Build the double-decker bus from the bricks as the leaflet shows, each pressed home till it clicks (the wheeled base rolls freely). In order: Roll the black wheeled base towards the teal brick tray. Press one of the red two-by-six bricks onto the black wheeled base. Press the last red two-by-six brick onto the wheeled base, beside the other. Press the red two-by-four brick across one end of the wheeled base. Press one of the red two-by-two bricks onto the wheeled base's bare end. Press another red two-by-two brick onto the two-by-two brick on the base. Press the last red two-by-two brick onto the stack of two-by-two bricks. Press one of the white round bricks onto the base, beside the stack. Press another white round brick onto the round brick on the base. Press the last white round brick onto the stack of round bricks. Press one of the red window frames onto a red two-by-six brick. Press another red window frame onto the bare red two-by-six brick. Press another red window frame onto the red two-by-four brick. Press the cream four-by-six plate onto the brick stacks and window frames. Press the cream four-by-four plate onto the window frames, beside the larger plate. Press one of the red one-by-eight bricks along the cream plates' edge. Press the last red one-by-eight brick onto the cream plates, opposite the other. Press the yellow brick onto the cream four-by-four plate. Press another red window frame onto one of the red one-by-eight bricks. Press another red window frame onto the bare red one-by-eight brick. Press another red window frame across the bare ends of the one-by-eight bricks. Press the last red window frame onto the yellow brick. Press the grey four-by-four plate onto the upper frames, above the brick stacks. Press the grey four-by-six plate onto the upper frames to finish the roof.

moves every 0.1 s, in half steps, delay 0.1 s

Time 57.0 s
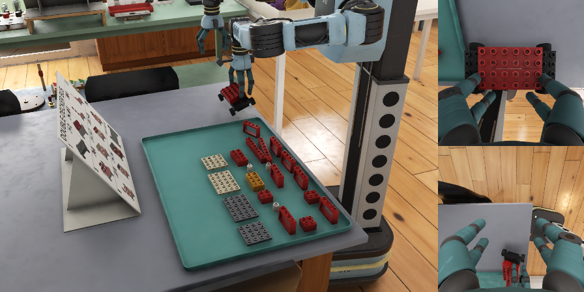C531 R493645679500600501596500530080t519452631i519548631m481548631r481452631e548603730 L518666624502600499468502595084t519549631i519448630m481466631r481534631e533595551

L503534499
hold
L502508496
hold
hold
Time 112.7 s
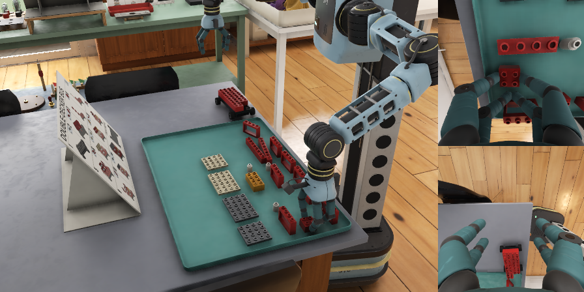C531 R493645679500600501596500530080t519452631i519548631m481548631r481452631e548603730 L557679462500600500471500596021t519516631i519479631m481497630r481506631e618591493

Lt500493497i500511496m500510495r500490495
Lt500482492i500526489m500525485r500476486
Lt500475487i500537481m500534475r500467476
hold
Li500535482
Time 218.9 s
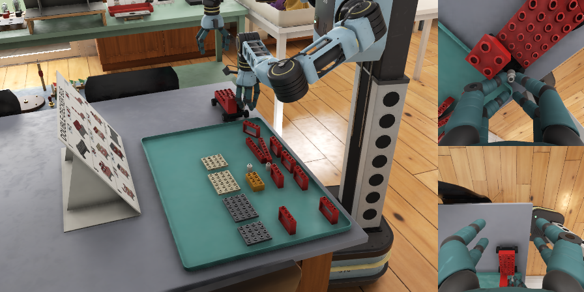C531 R493645679500600501596500529080t519452631i519548631m481548631r481452631e548603730 L523670602500600499543501590005t519511631i519489631m481490631r481510631e546617530

L499500497
Li500506498
L501500498t500496499
L501502498
Lt501496498
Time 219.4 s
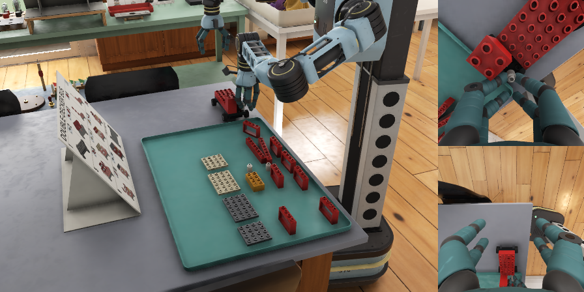C531 R493645679500600501596500530080t519452631i519548631m481548631r481452631e548603730 L522670602500600499543501590005t518511632i519489631m481490631r481510631e546617530

hold
L501502498
hold
L500502500
L500502500
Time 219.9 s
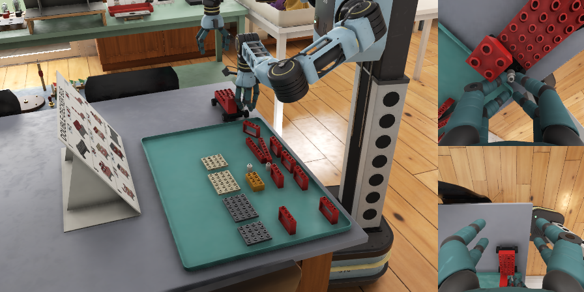C531 R493645679500600501596500530080t519452631i519548631m481548631r481452631e548603730 L522671602500600499543501590005t519510631i519489631m481490631r481510631e546617530

L502502501t500496498
L503504499
hold
L503500499i500507498
hold
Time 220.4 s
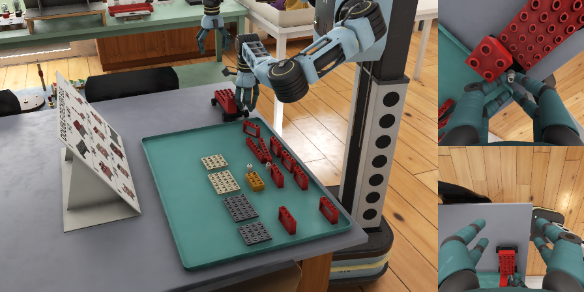C531 R493645679500600501596500530080t519452631i519548631m481548631r481452631e548603730 L522671602500600499543501590004t519510631i519489631m481490631r481510631e546617530

Lt500497499
hold
hold
hold
Li500507497
L503500497
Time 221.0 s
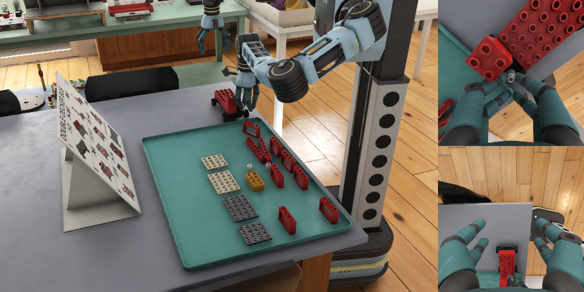C531 R493645679500600501596500530080t519452631i519548631m481548631r481452631e548603730 L522671602500600499543501590005t519510631i519489632m481490631r481510631e546617530

L505498498
L505500498i500507497
hold
L503502499
L503502499
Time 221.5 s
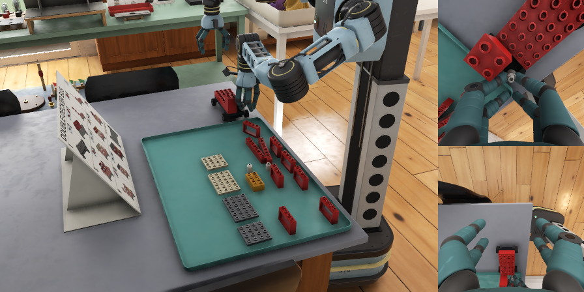C531 R493645679500600501596500530080t519452631i519548631m481548631r481452631e548603730 L522671602500600499543501590005t519511631i519490631m481490631r481510631e546617530

L503504499
L503506499
hold
L501498498
hold
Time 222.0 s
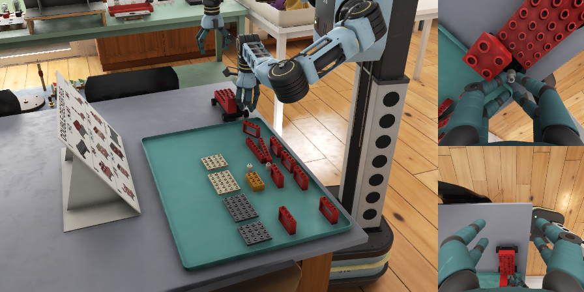C531 R493645679500600501596500530080t519452631i519548631m481548631r481452631e548603730 L523672602499600499543501590004t519511631i519490631m481490631r481510631e546618530

hold
hold
hold
Lt500495499
hold
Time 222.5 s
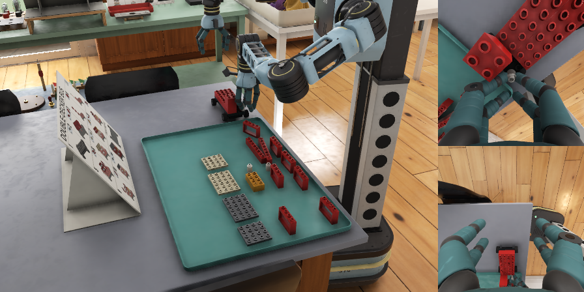C531 R493645679500600501596500530080t519452631i519548631m481548631r481452631e548603730 L522671602500600499543501590005t519511631i519490631m481490631r481510631e546618530

Li500506498
L501502498
hold
L501504498
Lt499495498
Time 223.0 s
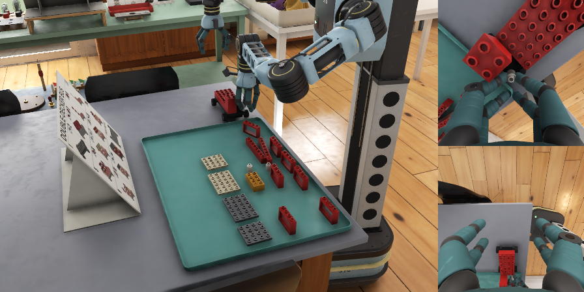C531 R493645679500600501596500530080t519452631i519548631m481548631r481452631e548603730 L522672602500600499543501590005t519511632i519490631m481490631r481510631e546617530

L501504498
hold
L503506499
Lt501496498
L503506499
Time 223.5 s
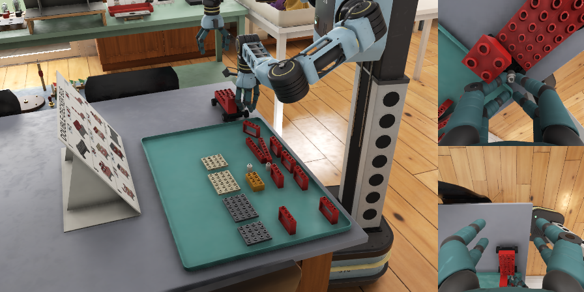C531 R493645679500600501596500530080t519452631i519548631m481548631r481452631e548603730 L522672602499600499543501590004t518510631i519489631m481490631r481510631e546618530

hold
L501504498
L501504498
Li500507497
hold
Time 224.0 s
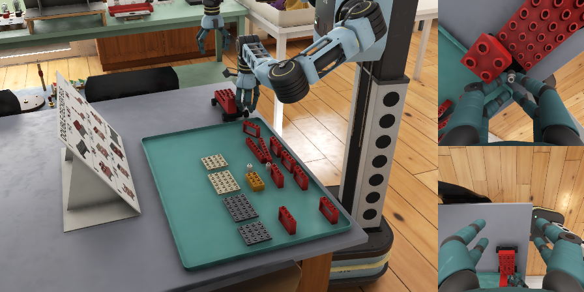C531 R493645679500600501596500530080t519452631i519548631m481548631r481452631e548603730 L522672602499600499543501590004t519510631i519490631m481490631r481510631e546618530

L503504499500500500500
hold
hold
L503500499
L503498499t500501499i500501498m500495500r500505500
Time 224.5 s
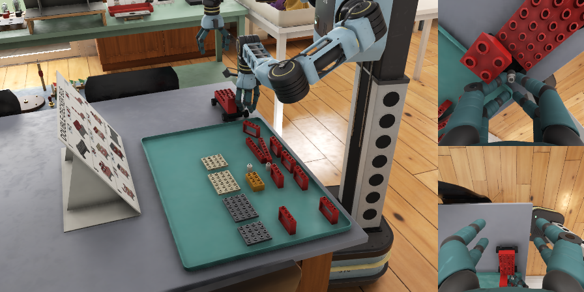C531 R493645679500600501596500530080t519452631i519548631m481548631r481452631e548603730 L522673602499600499543501590004t519510631i519490631m481490631r481510631e546618530

Lt500506499i500496499m500491500r500509500
Lt500507499i500495499
Lt500507500i500494500
Lt500504501i500494501
hold
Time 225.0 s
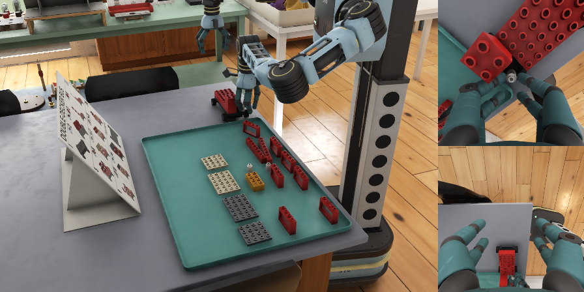C531 R493645679500600501596500530080t519452631i519548631m481548631r481452631e548603730 L522672602499600499543501590017t519518630i519484630m481482631r481518631e546618530

hold
hold
L501490498
L502478496
L502460496
L502448496
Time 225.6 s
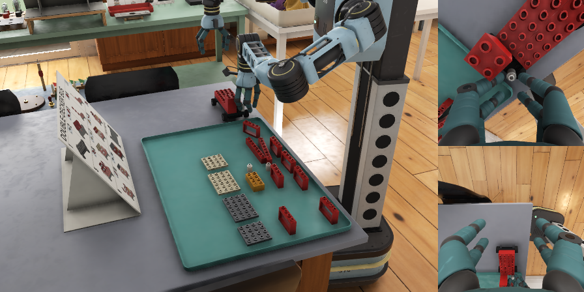C531 R493645679500600501596500530080t519452631i519548631m481548631r481452631e548603730 L522670602499600499543501590021t519519631i519481631m481481631r481519631e546617530

L501442498
L500438500
L503440499
L502440496
L501448483
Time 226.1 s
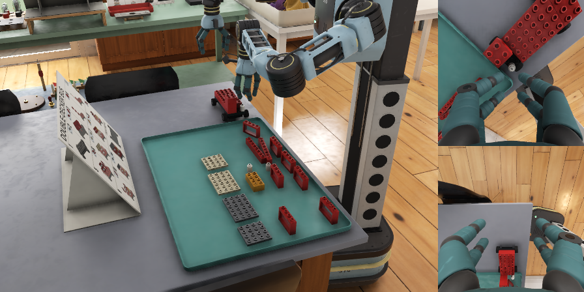C531 R493645679500600501596500530080t519452631i519548631m481548631r481452631e548603730 L522659602499600499543501590021t519519631i519481631m481481631r481519631e544613530

L500456467
L499470453500494500500
L500482443500488500500
L499492440500474500500
L499500438500464500500t500496500i500504500m500506500r500494500
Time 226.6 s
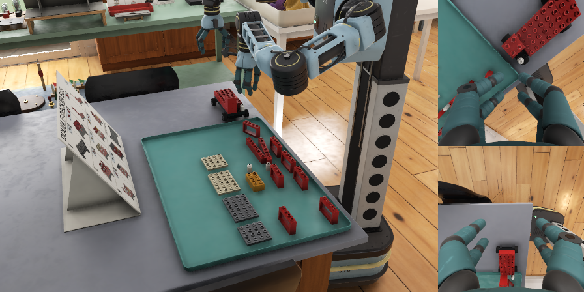C531 R493645679500600501596500530080t519452631i519548631m481548631r481452631e548603730 L522652595499600499540501592021t519519631i519481631m481481631r481519631e545609525

L501504439500454500500
L502506437500452500500t500496500i500504500
L501508435498450499500t500496500i500504500m500505500r500495500
L501506435498450499500t500496500i500504500
L499508434500450500500t500498500i500502500m500501499r500499499
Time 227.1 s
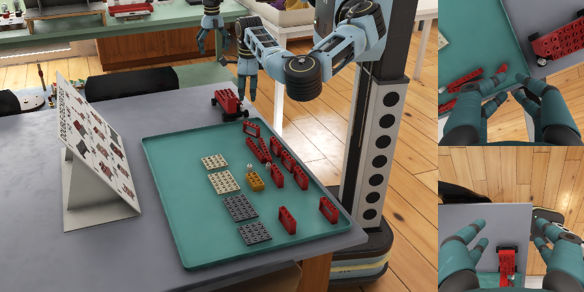C531 R493645679500600501596500530080t519452631i519548631m481548631r481452631e548603730 L522653582499600499510501600011t519514631i519486631m481488631r481512631e553609515

L500508436500452500500t500494498i500509497m500510496r500490496
L500508436500452500500t500498500i500502500m500501500r500499500
L502506437500452500500t500495498i500508497m500509497r500491497
L500506436500450500500t500491496i500514493m500515493r500485493
L500504436500450500500t500501501i500498501m500497501r500503501
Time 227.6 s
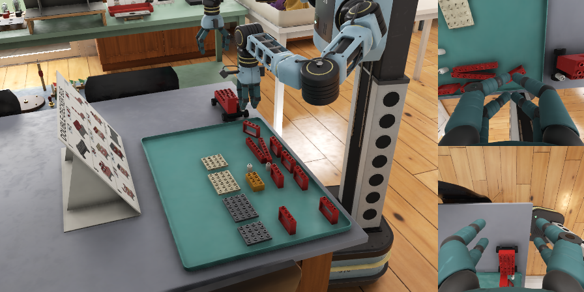C531 R493645679500600501596500530080t519452631i519548631m481548631r481452631e548603730 L521654570500600500476500597000t519508630i519493629m481493630r481507630e562608507

L498504437498450499500
L499506440498452499500
L499506440500452500500
L499506440500450500500i500499501
L499506438500450500500
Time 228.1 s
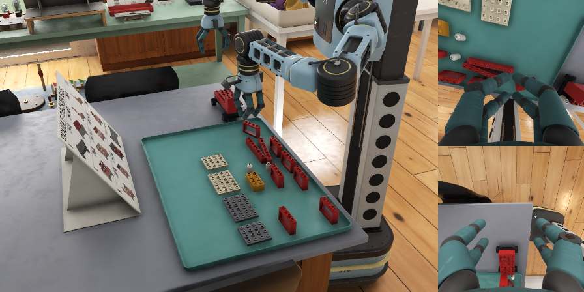C531 R493645679500600501596500530080t519452631i519548631m481548631r481452631e548603730 L521656558500600500444500583003t519510631i519490631m481490631r481510631e570606501

L499506438500450500500
L499506438500452500500
L499508438500452500500
L499508438498452499500
L499508438498450499500
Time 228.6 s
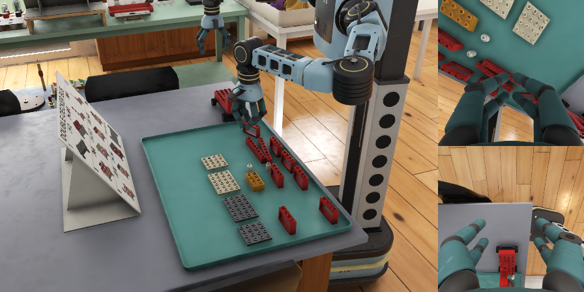C531 R493645679500600501596500530080t519452631i519548631m481548631r481452631e548603730 L520657546500600500419500559004t519510631i519490631m481490631r481510631e578603496

L499506438500450500500
L499508440500450500500
L500512441500450500500
L501518445500452500500
L500528452500452500500
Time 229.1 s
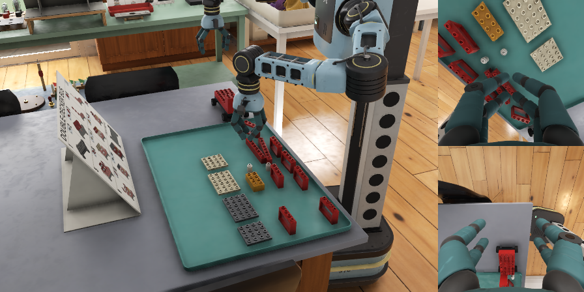C531 R493645679500600501596500530080t519452631i519548631m481548631r481452631e548603730 L519659533501600501404501528004t519510631i519490631m481490631r481510631e585601494

L499536458500456500500
L499540473498468499500
L500540485
L501532494
L501524498499498502500
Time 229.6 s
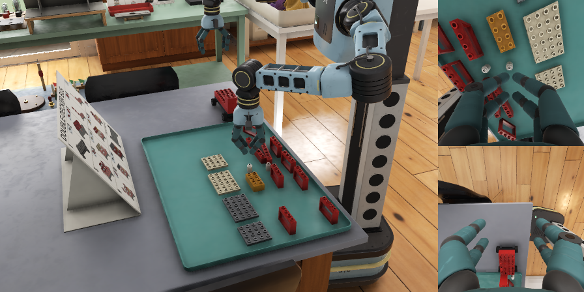C531 R493645679500600501596500530080t519452631i519548631m481548631r481452631e548603730 L519666527501600501400501504004t519510631i519490631m481490631r481510631e587601493

L502514501
hold
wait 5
L501498503
hold
hold
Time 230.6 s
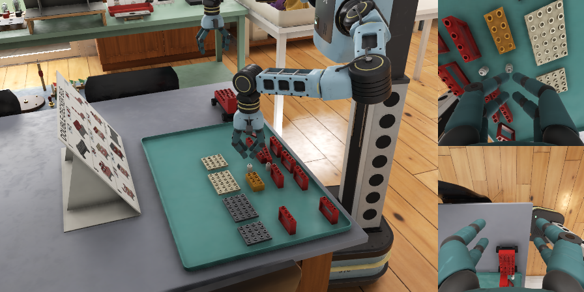C531 R493645679500600501596500530080t519452631i519548631m481548631r481452631e548603730 L519669527501600500400501504004t519510631i519490631m481490631r481510631e587602493

hold
hold
L504508500
L505518498
L507524499
L507526499
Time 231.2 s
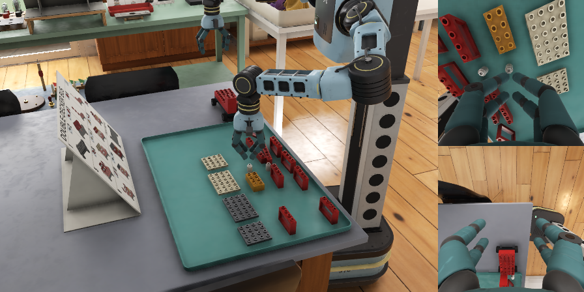C531 R493645679500600501596500530080t519452631i519548631m481548631r481452631e548603730 L519671527501600500400501504004t519510631i519490631m481490631r481510631e587602493

L507522499
L504518500
hold
hold
hold
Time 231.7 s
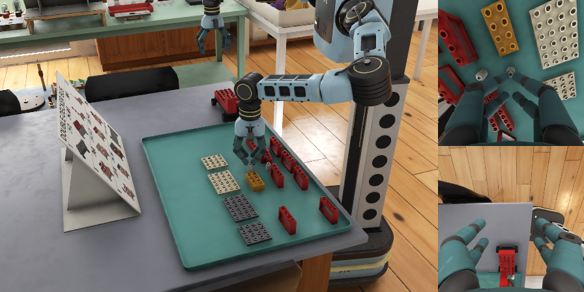C531 R493645679500600501596500530080t519452631i519548631m481548631r481452631e548603730 L520675527501600501400501504004t519510631i519490631m481490631r481510631e587603494

hold
L504500500498500499500
hold
L504500500
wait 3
L503500499
L501502498
L500504500
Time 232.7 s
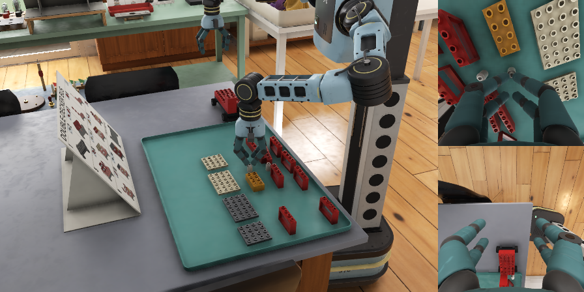C531 R493645679500600501596500530080t519452631i519548631m481548631r481452631e548603730 L520675527501600500400501504004t519510631i519490631m481490631r481510631e587603494

L500506500
hold
L502506501
L502506501
L502506501
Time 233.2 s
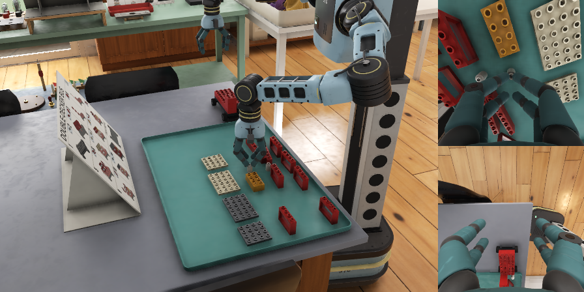C531 R493645679500600501596500530080t519452631i519548631m481548631r481452631e548603730 L520676526501600500400501504004t519510631i519490631m481490631r481510631e587603494

L502506501
L502506501
L503508499
L503508499
L503508499
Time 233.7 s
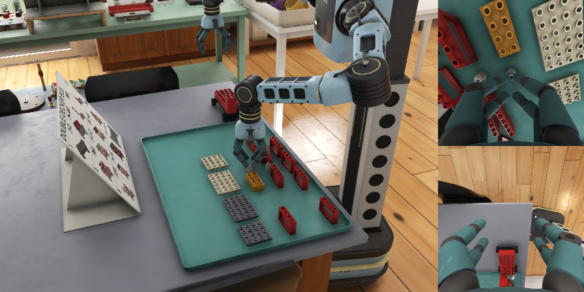C531 R493645679500600501596500529080t519452631i519548631m481548631r481452631e548603730 L520677526501600500400501504004t519510631i519489631m481490631r481510631e587604494

L502508501
L500508500
hold
hold
hold
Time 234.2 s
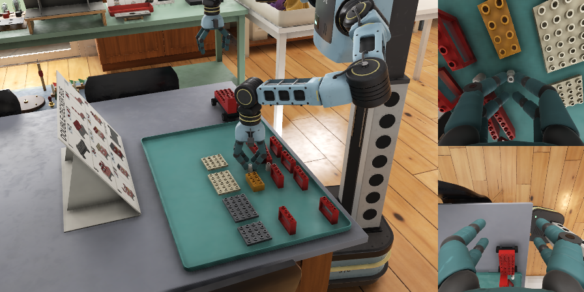C531 R493645679500600501596500530080t519452631i519548631m481548631r481452631e548603730 L520678526501600500400501504007t519511631i519488632m481490631r481510631e587604494

L502500501
hold
Li500502499
hold
Lt500509499i500492499m500491500r500509500
